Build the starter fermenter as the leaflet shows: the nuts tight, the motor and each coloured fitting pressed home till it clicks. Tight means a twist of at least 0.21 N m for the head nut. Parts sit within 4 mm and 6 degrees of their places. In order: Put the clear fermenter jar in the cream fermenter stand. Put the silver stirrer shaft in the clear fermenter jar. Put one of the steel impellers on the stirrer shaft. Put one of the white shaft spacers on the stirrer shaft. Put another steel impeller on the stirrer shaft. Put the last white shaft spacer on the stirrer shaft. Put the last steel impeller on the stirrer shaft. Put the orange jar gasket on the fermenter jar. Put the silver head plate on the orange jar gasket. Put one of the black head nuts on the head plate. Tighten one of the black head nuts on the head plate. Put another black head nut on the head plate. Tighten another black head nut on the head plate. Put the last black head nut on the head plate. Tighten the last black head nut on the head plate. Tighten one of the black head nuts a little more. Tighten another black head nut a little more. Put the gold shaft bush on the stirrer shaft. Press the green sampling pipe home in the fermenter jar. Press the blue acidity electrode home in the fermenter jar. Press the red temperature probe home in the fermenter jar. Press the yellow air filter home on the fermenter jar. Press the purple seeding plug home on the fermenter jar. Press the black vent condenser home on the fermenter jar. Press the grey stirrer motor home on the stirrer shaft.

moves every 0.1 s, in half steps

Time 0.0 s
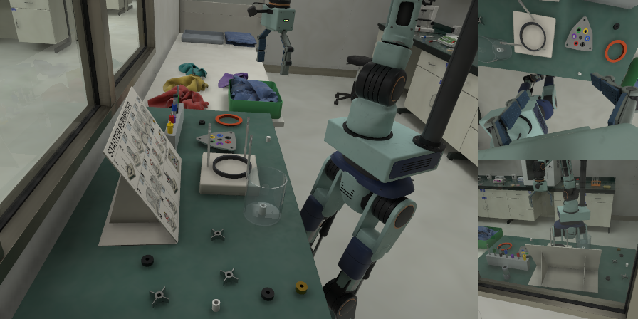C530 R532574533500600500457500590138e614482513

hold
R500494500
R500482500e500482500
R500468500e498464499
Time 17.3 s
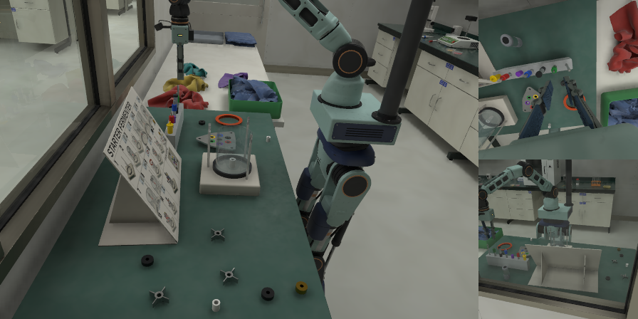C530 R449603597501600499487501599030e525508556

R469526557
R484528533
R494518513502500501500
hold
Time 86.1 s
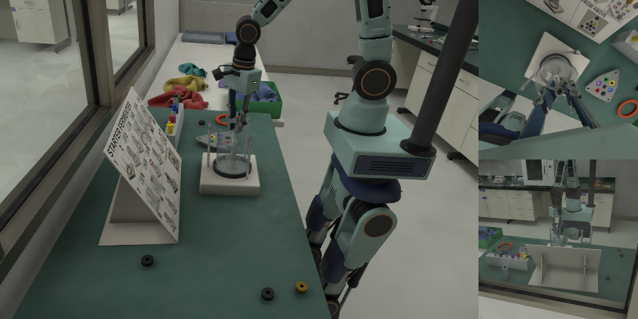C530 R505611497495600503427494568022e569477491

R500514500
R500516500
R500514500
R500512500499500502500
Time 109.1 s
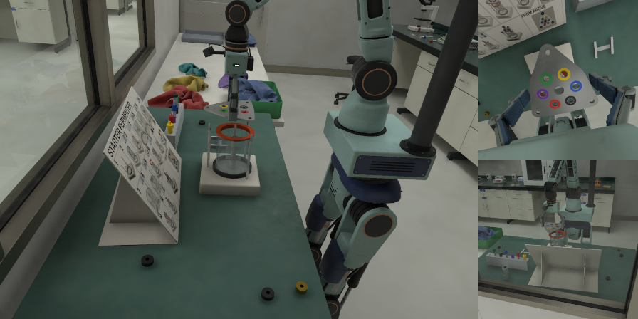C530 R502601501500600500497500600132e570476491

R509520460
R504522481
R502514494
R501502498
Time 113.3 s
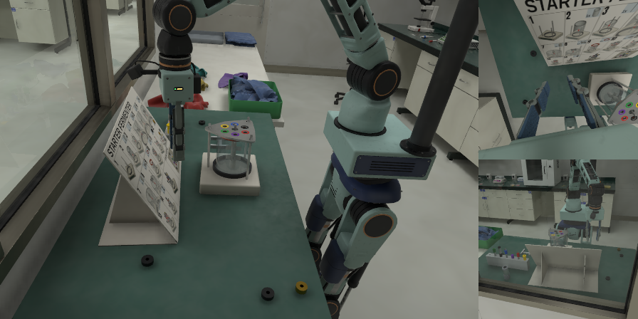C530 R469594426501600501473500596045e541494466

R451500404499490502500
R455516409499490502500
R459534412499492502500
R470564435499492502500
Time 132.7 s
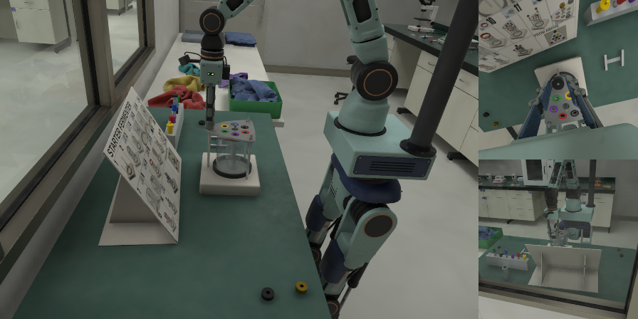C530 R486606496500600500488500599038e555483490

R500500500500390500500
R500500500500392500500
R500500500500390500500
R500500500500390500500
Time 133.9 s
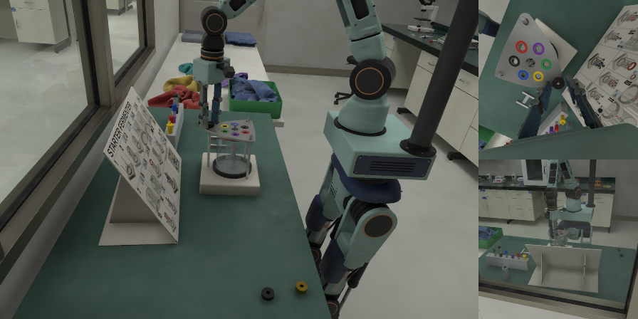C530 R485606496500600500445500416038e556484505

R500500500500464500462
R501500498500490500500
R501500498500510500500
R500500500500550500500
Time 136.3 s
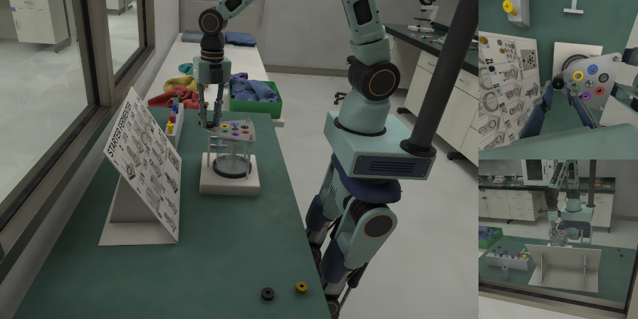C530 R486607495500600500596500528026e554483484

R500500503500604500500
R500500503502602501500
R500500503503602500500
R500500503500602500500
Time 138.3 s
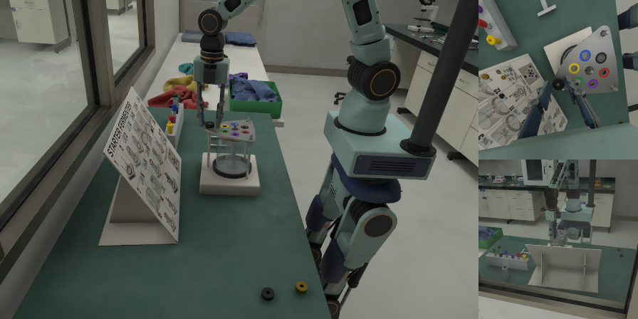C530 R486607496500600500600500502037e554483482

R500498500500388500500
R500498500500388500500
R500500500500390500500
R501502498500390500500
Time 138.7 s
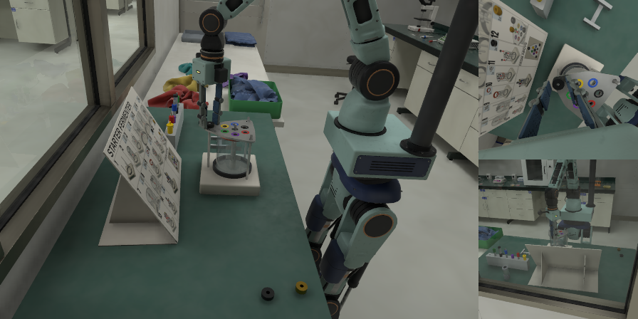C530 R486607496500600501565500576037e554483486

R501500498500392500500
R500500500498390499500
R502500501498392499500
R502500501500392500500
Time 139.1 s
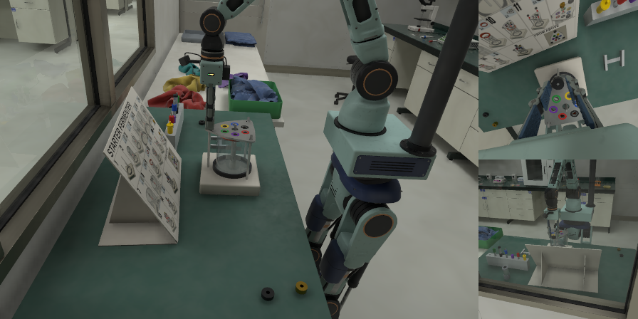C530 R486607496500600500488500599037e555483491

R500500500500390500500
R500500500500390500500
R499500502500390500500
R500500500500392500500
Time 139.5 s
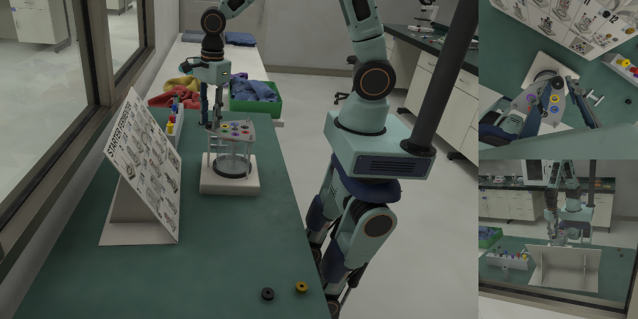C530 R486607496500600500419500558037e555483495

R500500500500392500500
R500500500500390500500
R500500500500390500500
R500500500500390500500
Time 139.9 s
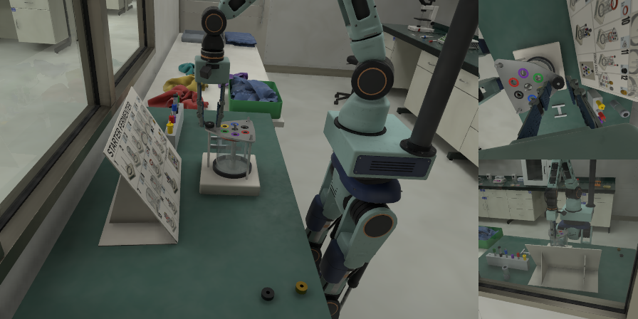C530 R486607496500600500402500478037e555483500

R500502500500392500500
R500500500500392500500
R500500500500396500500
R500500500500428500500
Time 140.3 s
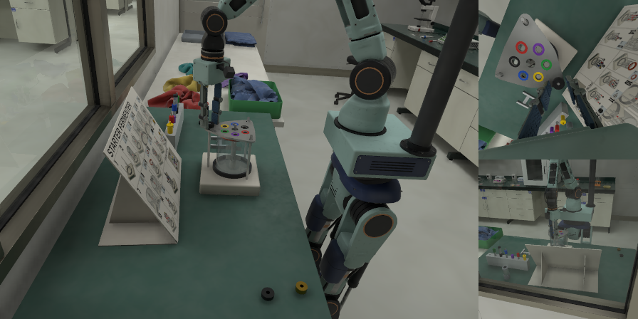C530 R486607496500600500445500416037e556484505

R500500500500464500463
hold
R500500500500510500500
R500500500500550500500
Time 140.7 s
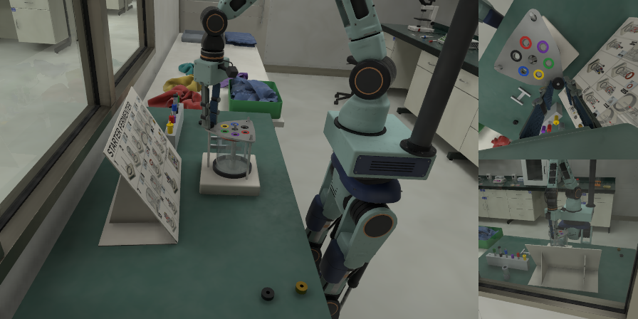C530 R485607496500600500446500416027e556484506

R502500501500586500500
R503500500500602500500
R503500500500602500500
R501500498500602500500
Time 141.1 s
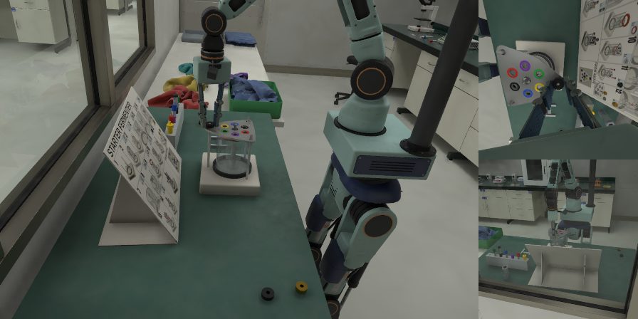C530 R486607496500600500403500475027e555483501

R501500498500602500500
R501500498500604500500
R501500498500602500500
R501500498500602500500
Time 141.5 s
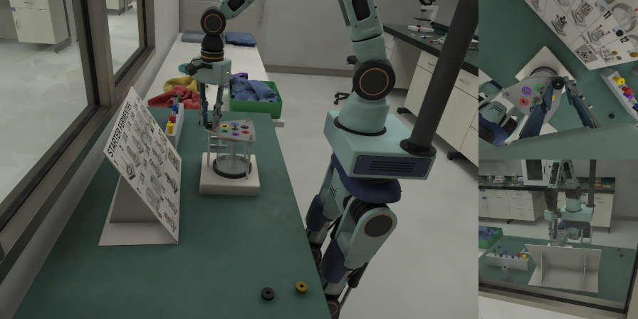C530 R486607496500600500414500550027e555483497

R501500498500602500500
R500500500500604500500
R500500500500602500500
R500500500500602500500
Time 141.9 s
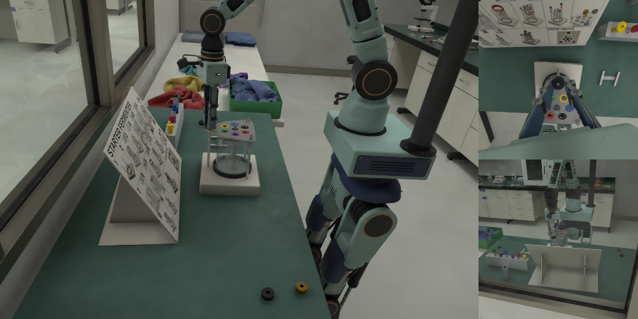C530 R486607496500600500474500597027e555483492

R500500500500602500500
R500500500500602500500
R498500499500602500500
R498500499500602500500
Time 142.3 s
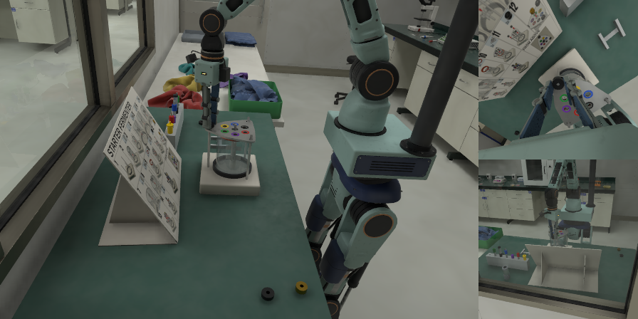C530 R486607496500600500549500587027e554483488

R500500500500604500500
R500500500500604500500
R499500502500602500500
R500500500500604500500
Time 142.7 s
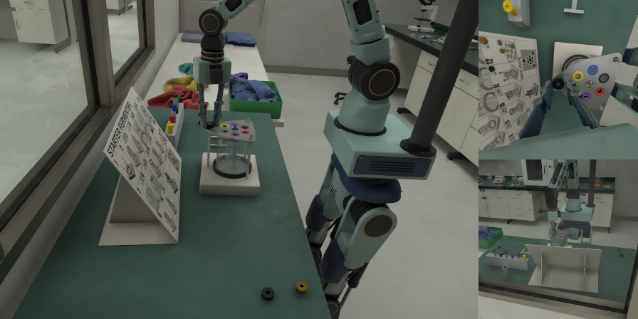C530 R486607496500600500596500528027e554483484

R500500500500604500500
R500500500501604498500
R500500500501602498500
R500500500500602500500
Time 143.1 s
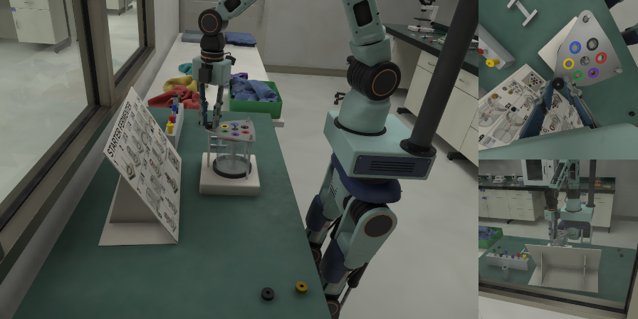C530 R486607496500600500588500452027e554484479

R500500500500602500500
R502500501500604500500
R502500501500596500500
R502500501501560498500
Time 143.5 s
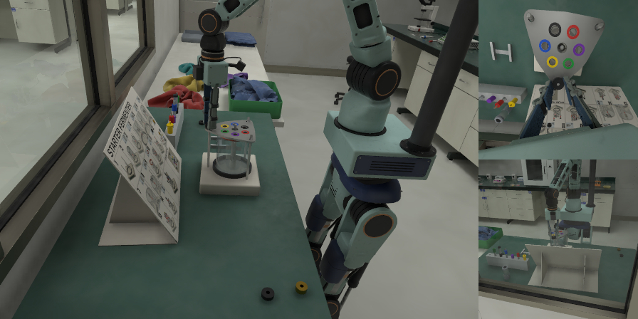C530 R486607496500600500535500406027e553484474

R502500501501520498500
hold
R502500501500500500500
R502500501500500500515
R500500500500500500511
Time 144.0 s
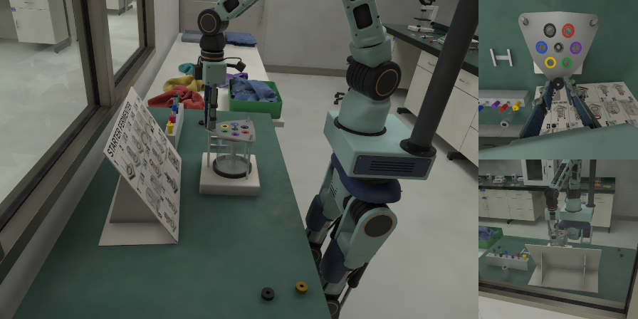C530 R486607496500600500531500405028e553485473

R500500500500490500500
R498500499500452500500
R500500500500412500500
R500500500500394500500
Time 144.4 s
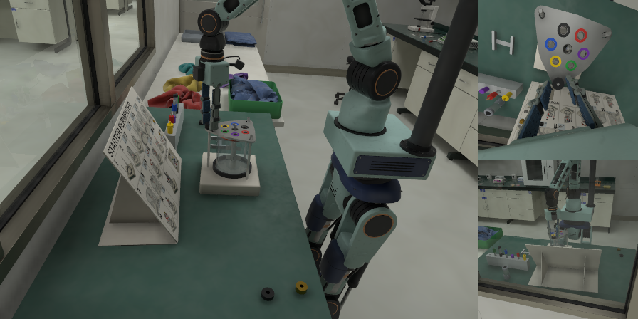C530 R486607496500600500562500421038e553484476

R500500500500392500500
R500500500500390500500
R500500500500390500500
R500500500500388500500
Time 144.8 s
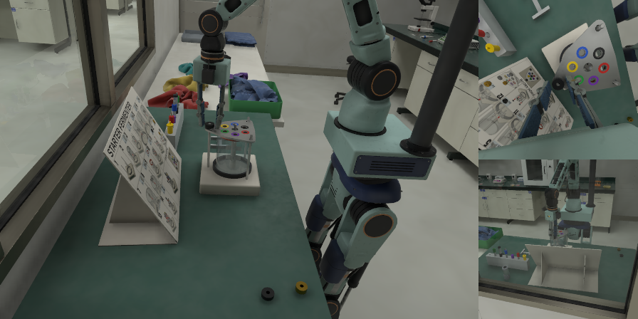C530 R486607496500600501600500492038e554483481

R500500500500388500500
R500500500498390499500
R502500501498390499500
R502500501500390500500
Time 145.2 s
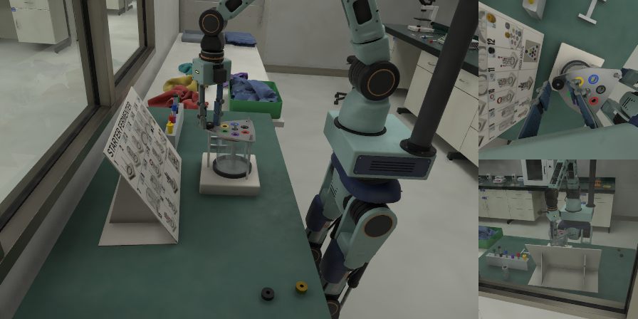C530 R486607496500600500573500569038e554483486

R501500498500390500500
R500500500500392500500
R499500502500392500500
R500500500500390500500
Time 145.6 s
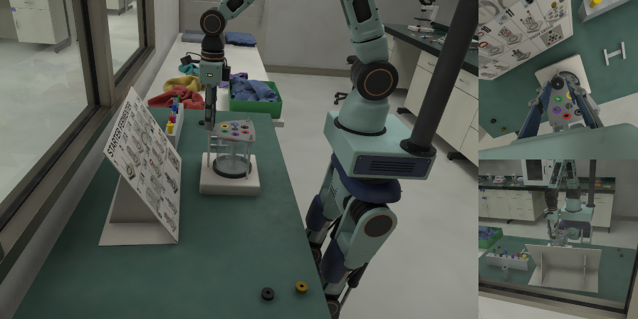C530 R486607496500600500499500600038e555483490

R501500498500388500500
R500500500500390500500
R500500500500390500500
R500500500500390500500
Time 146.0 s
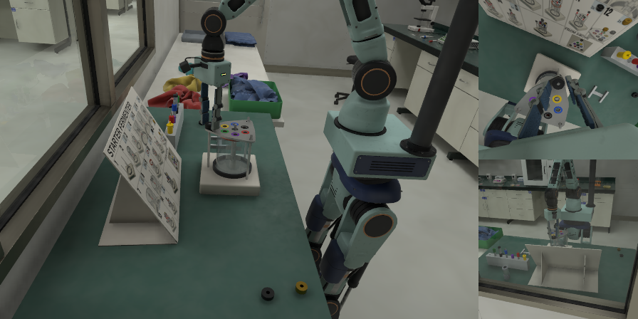C530 R486607496500600500425500566038e555483495

R500500500500390500500
R500500500500390500500
R499500502500392500500
R500500500500390500500
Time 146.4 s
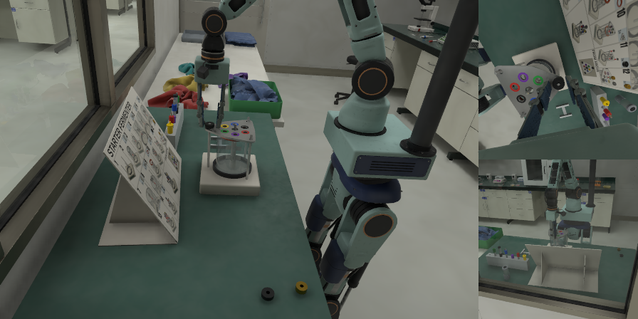C530 R486607496500600500401500489038e555483500

R500500500500392500500
R500500500500392500500
R500500500500396500500
R500500500500428500500
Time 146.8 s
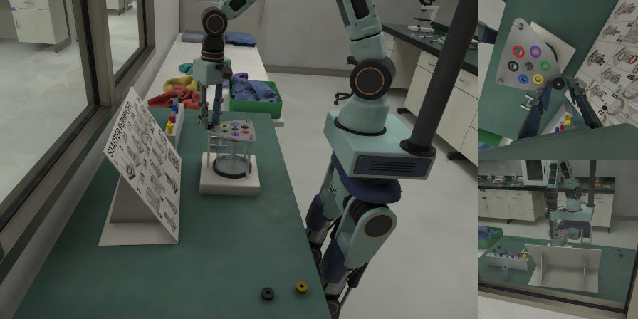C530 R486607496500600500439500421038e556484505

R500500500500464500462
R500500500500492500500
R500500500500512500500
R500500500500550500500
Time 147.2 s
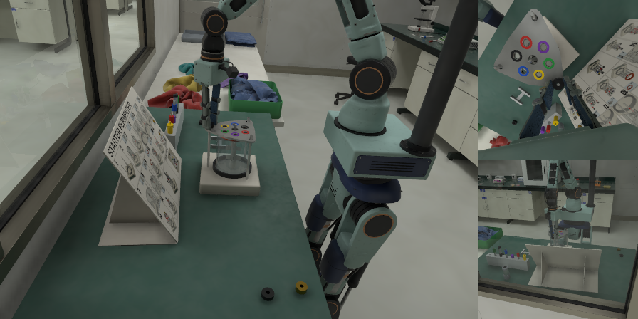C530 R486607496500600500449500414027e556484506

R500500500500588500500
R500500500500608500500
R500500500500610500500
R500500500500610500500
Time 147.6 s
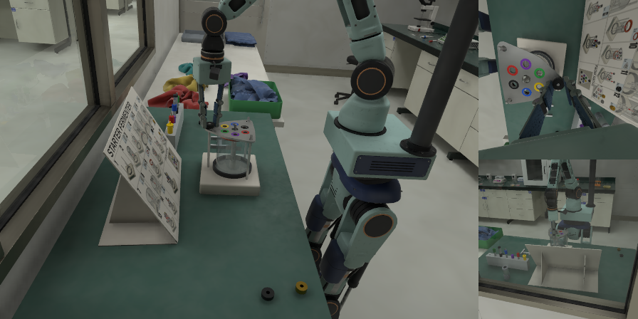C530 R486607496500600500405500470026e555483501

R500500500500610500500
R500500500500608500500
R500500500500608500500
R500500500500610500500
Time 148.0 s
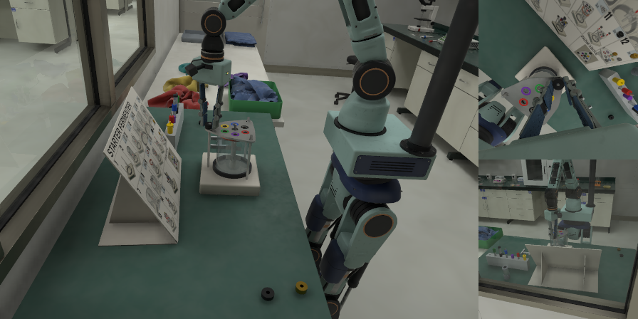C530 R486607496500600500414500550026e555483496

R500500500500608500500
R500500500500610500500
R500502500500610500500
R500502500500608500500
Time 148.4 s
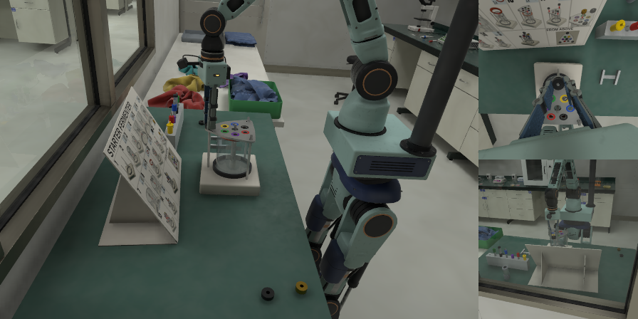C530 R486607496499600500478500598026e555483491

R500502500500608500500
R502502501500608500500
R502500501500608500500
R502500501500610500500
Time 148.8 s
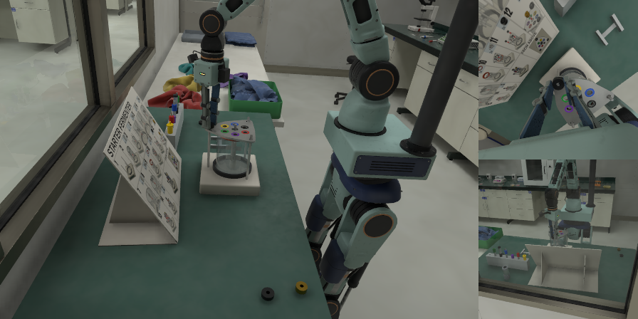C530 R486607496500600500556500583026e554483487

R500500500500602500500
R500500500500562500500
R500500500500522500500
hold
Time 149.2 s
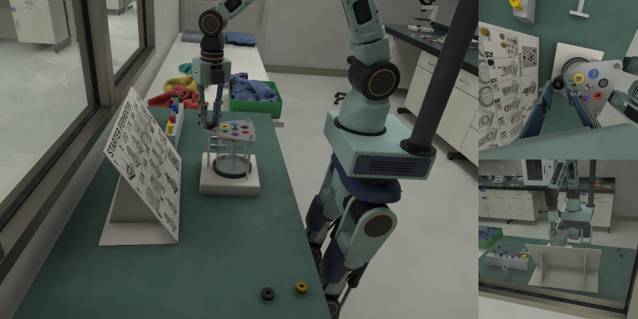C530 R486607496500600500589500546026e554483484

hold
R500500500500498500514
R500500500500498500512
hold
